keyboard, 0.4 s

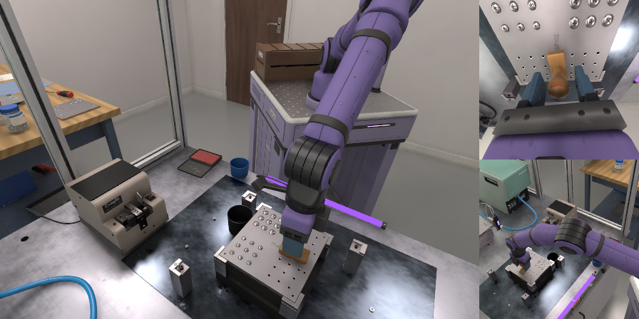R 123 434 357, 1 100 0, 46 0 89, 51. Camera 573, 1 56 83, 100 -1 0

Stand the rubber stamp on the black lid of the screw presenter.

> f1 x16
